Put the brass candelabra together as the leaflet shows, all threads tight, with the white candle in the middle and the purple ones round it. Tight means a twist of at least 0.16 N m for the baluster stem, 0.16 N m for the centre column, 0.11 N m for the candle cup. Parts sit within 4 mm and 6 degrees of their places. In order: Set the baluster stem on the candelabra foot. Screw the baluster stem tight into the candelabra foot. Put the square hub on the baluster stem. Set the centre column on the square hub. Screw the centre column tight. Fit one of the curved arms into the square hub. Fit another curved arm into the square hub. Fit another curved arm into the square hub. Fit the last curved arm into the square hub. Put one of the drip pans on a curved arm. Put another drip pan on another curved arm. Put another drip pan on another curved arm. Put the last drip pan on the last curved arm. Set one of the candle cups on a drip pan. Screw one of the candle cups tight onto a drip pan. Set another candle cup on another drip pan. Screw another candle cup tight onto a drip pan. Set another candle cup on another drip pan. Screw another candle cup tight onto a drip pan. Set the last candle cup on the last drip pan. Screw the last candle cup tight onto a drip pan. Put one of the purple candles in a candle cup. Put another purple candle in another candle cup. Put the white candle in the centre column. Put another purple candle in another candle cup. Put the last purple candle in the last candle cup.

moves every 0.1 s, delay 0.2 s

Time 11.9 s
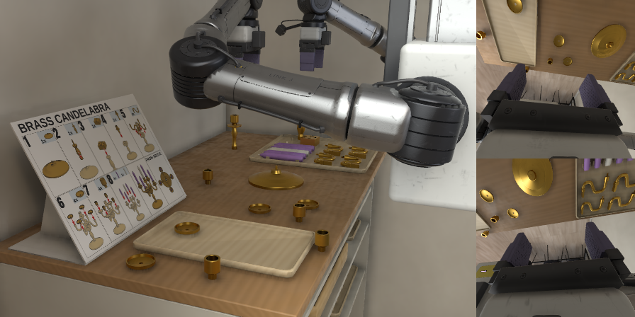C515 R549534625500600500537500593094e618525646 L500532551500600500537500593094e481522480

hold
R509504507 L496504493e496498489
R522510518 L490510482e491493472
R525512519 L489511478e491491470
R516509511 L493507485e495494480
R507505506e511502498 L496503493e498496490
R505503506 L496503495e498498492
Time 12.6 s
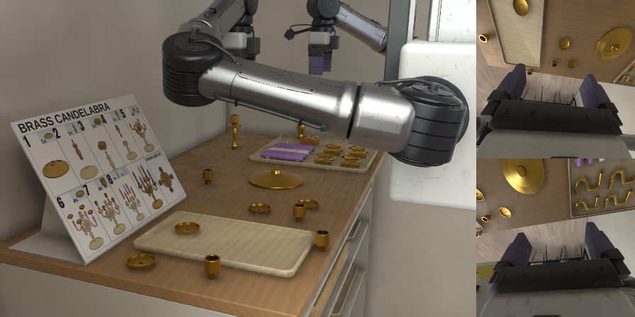C515 R556538631500600500537500593094e626528645 L496536545500600500536500593094e478519472

R506503505 L497503494e498498491
R506505504 L497504493e498499492
R505504504 L497503494e498499491
R505503505 L496503494e498499491
R506504505 L497503494e499497492
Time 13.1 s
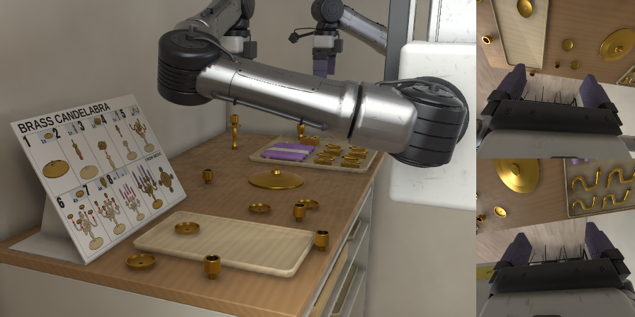C515 R559540633500600500537500593094e631530645 L495537542500600500536500593094e477518467

R506504504 L497503494e499497492
R506504504 L497503494e499497492
R505504505 L496503494e499498493
R505504504 L497503494e499498493
R505505504 L497504494e499498492
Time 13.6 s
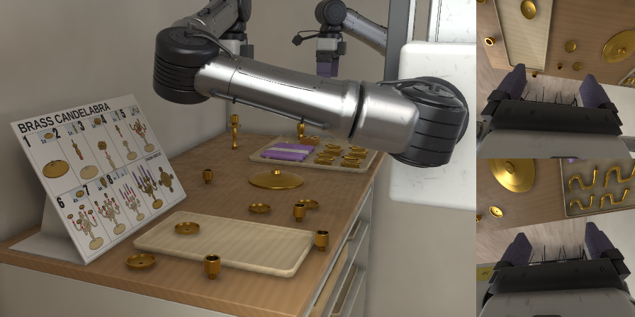C515 R562542636500600500537500593094e634532644 L493539539500600500536500593094e476517463

R505505504 L497504494e499498492
R510508508500500500464 L494506489e499496487
R523520518e528509490 L486514475e497497467
R535530528 L478523460e495505453
R546529535 L476528453
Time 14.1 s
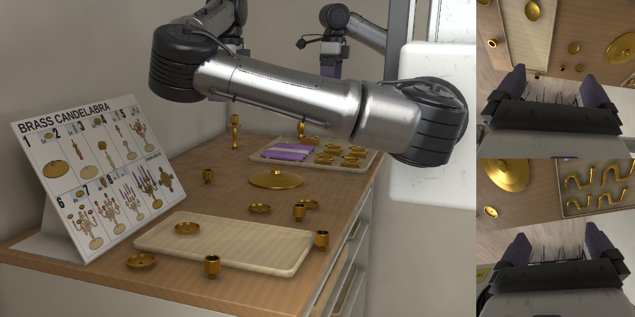C515 R566545639500600500536500593094e638534643 L490542534500600500537500593094e476516458

R550519538e546507477 L478529456
R548507539 L480525463
R547504539 L482520471
R544506535e532474477 L488514479e502508484
R537509529e527463478 L494508487
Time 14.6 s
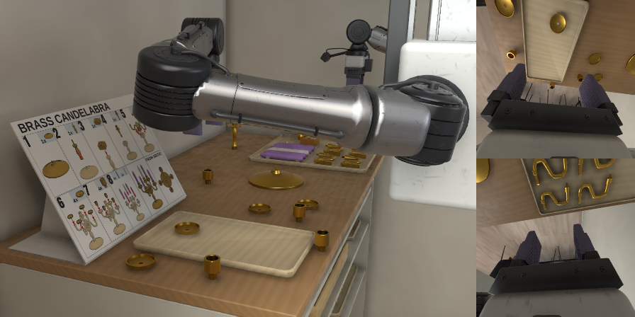C515 R589555658500600500537500593058e659539633 L479555513500600500537500593094e474522434

R529509524
R520506517 L499501499
R507503507
hold
hold
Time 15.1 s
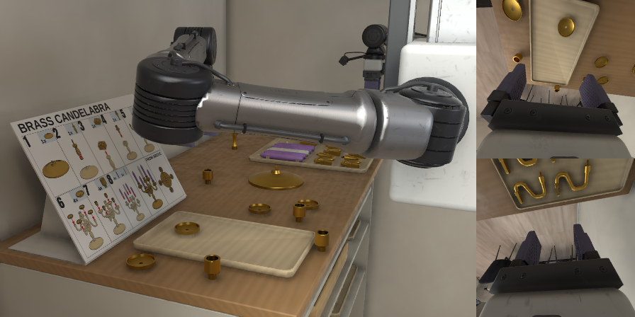C515 R604559669500600500536500593058e670530625 L477558508500600500537500593094e475525427

hold
hold
hold
B500498501
B500491508
B500478519
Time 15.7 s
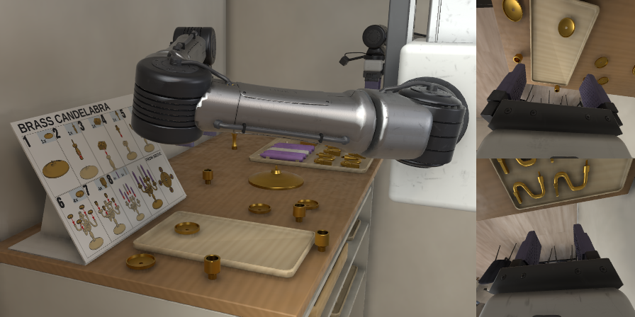C515 R604559669500600500537500593058e670530624 L476558508500600500536500593094e475525427

L501500502 B499463532
B498450542
B497442549
B495438553
B492437553
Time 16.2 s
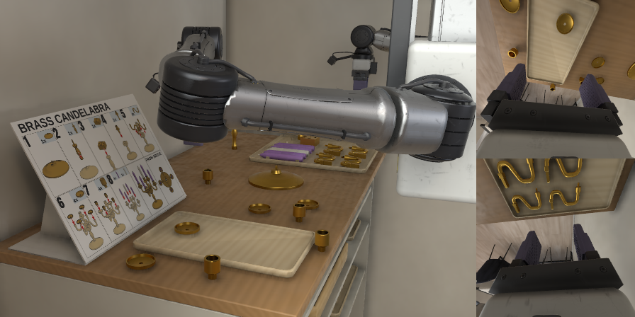C515 R595559682500600500529500596058e665530643 L481558510500600500529500596094e486525430

B490441550
B490449545
B490459537
B492472525
B496487512
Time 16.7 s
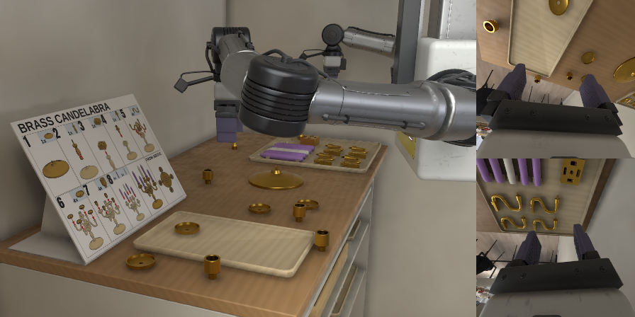C515 R575559707500600500511500599058e650530681 L495559518500600500511500599094e513525439

hold
hold
hold
hold
hold
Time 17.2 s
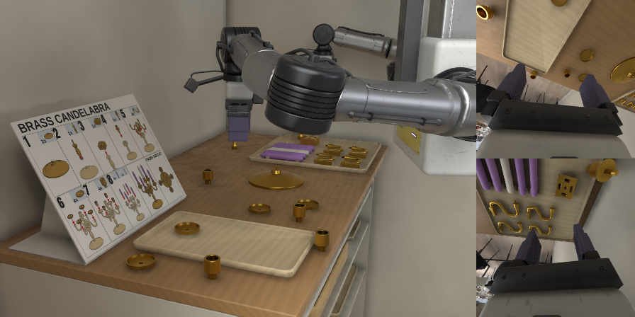C515 R570559712500600500506500600058e647530690 L498558519500600500506500600094e521525442

hold
hold
R497497506500511500500
R494496513500523500500
R491502518500536500500
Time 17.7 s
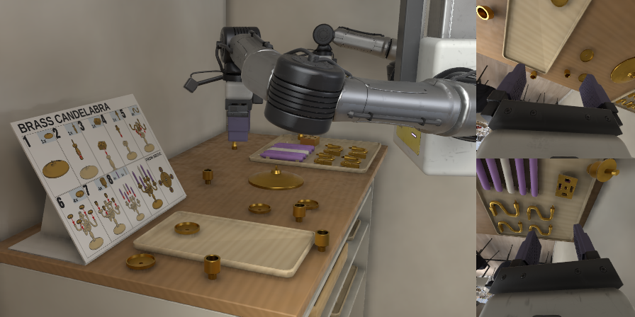C515 R570559712500600500506500600058e647530690 L498558519500600500506500600094e521525442

R489511521500546500500
R489516523500552500500e484502506
R489516523500553500500e484505506
R488514524500553500500
R488512525501553500500
